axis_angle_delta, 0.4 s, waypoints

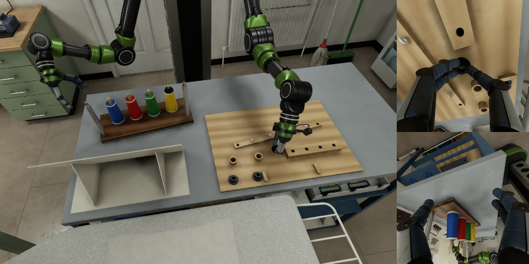R 346 -602 96, 14 39 -91, -94 33 0, 110, tips 0 -65 146, 12 62 147, -12 63 147. L 784 167 50, 0 0 -100, 89 -46 0, 12, tips 0 14 146, 12 -14 146, -12 -16 147. Base. Camera 1207 -209 813, -59 10 -80, 21 98 -4

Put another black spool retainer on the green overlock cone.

right position: 0.0 0.0 0.0; gripper: 11.0; thumb: 0.0 0.0 0.0; index: 0.0 0.0 0.0; middle: 0.0 0.0 0.0
left position: -12.9 -8.4 2.5; rotation: 0.00 0.01 -1.00 18.8; gripper: 0.0; thumb: 0.0 -0.6 -0.3; index: 0.0 0.3 -0.1; middle: 0.0 0.6 -0.2
base: 0.0 0.0 0.0
